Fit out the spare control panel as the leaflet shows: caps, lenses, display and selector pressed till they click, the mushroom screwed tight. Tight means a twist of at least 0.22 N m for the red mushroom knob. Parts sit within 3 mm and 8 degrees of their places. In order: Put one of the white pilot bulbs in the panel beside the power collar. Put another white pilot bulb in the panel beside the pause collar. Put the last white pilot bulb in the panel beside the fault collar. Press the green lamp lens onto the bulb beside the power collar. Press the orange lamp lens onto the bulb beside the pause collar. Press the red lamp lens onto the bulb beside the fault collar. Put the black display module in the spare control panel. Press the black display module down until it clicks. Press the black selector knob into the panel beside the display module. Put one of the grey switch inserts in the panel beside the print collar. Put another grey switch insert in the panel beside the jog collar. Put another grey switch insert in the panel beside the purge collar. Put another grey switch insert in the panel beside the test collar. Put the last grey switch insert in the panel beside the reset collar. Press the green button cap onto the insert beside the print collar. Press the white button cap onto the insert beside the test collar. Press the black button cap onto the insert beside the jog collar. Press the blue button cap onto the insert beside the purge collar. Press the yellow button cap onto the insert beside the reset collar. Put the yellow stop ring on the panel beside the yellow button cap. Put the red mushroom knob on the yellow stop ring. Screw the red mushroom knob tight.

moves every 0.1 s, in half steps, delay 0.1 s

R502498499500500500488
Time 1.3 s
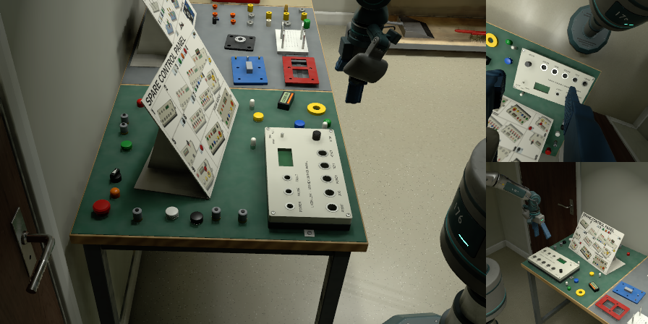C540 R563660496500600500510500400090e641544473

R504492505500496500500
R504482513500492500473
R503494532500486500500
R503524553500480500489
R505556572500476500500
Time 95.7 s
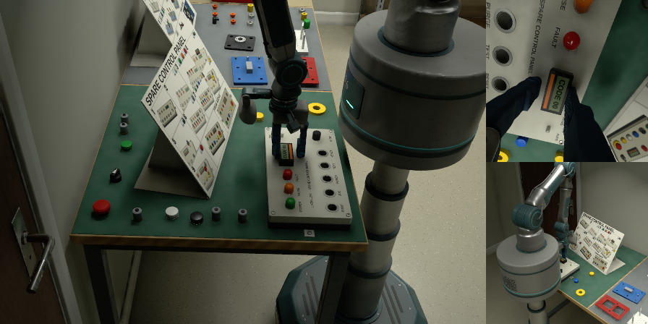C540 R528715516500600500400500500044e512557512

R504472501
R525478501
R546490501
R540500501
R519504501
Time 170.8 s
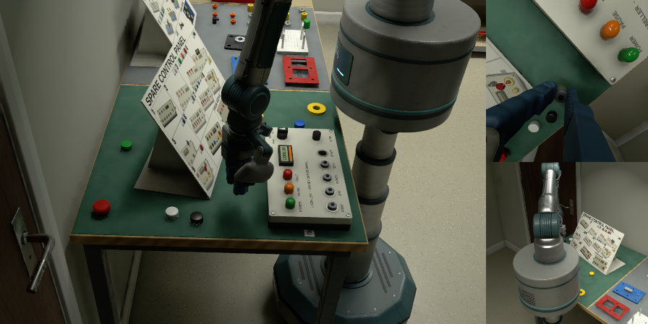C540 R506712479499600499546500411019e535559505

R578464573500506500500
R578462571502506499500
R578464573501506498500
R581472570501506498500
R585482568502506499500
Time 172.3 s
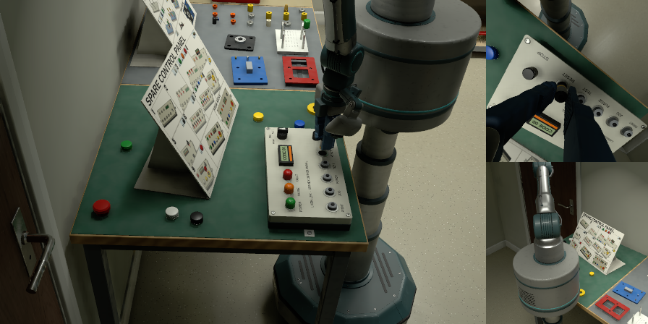C540 R559710518500600500534500406019e544554500

hold
hold
hold
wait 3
R502500501
R502504501
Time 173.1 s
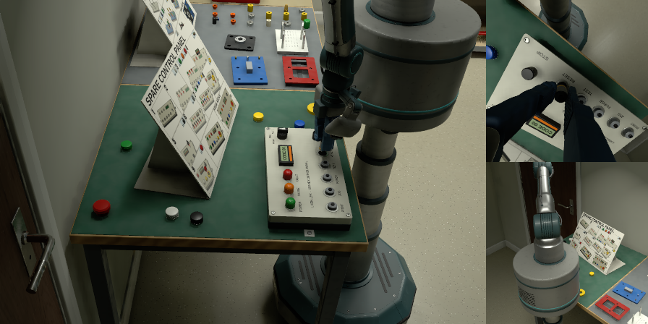C540 R559711518500600500534500406019e544554499

R503510503
R503510503
R501510502
R501510502
R501510502
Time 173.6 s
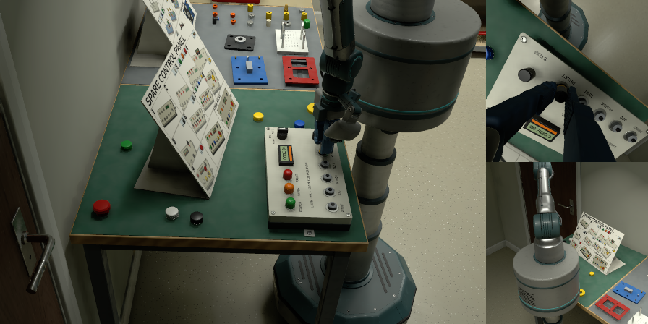C540 R559714518500600500534500406019e543558498

R502510501
R502510501
R503510503
hold
hold
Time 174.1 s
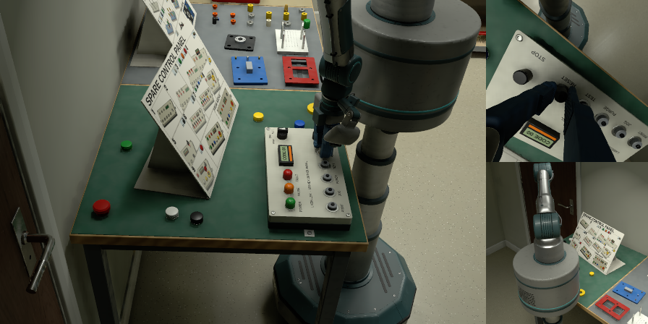C540 R559717518500600500534500406019e542561497

R501498502
hold
hold
R502498501500502500514
R502498501500502500511
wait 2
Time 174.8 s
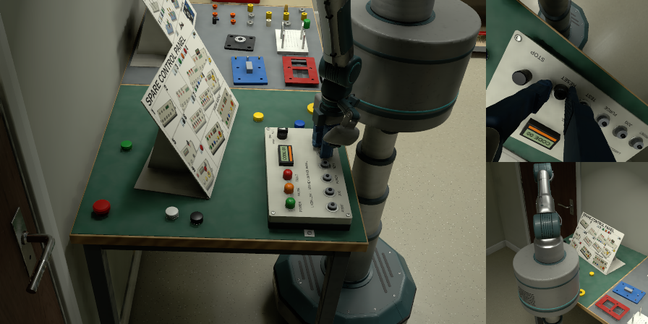C540 R559717518500600500533500406030e542561497

hold
hold
R502490499
R502484499
R504478499
R501474502500500500504
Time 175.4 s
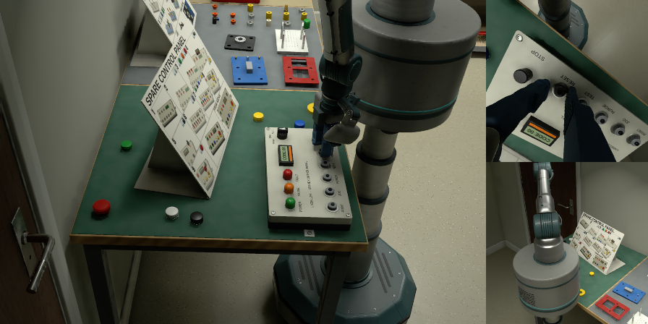C540 R559715517500600500533500406030e543559497

R480454502
R454436506500500500503
R425430508
R408436513
R395442513
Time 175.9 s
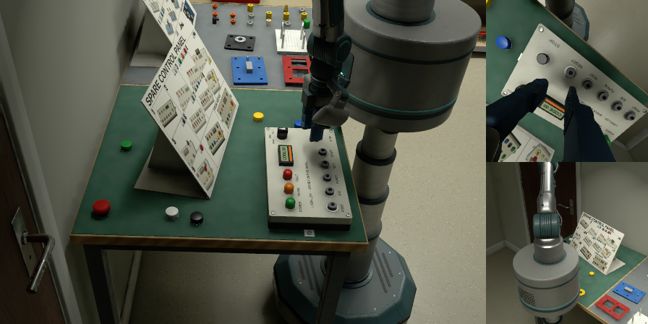C540 R545701519500600500533500406033e540542513

R393442511
R396442508501500502505
R398440508
R398436510
R397432512500500500500
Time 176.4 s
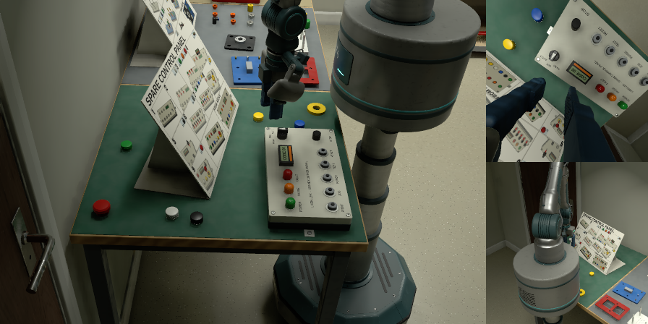C540 R521688521500600500533500406038e537531528

R400432513
R401432511
R403430510
R403430510
R401434511
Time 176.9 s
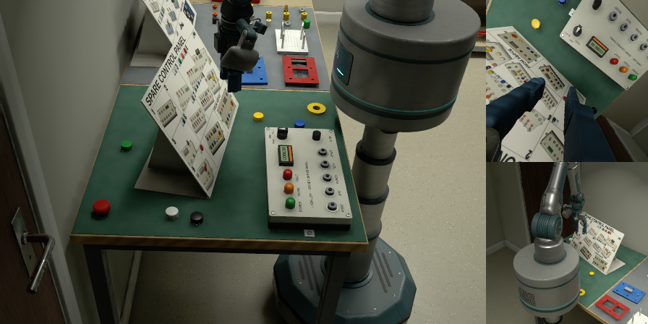C540 R493669524500600500533500406038e539522543

R399436512
R395442511
R393448511
R388458511
R386468511
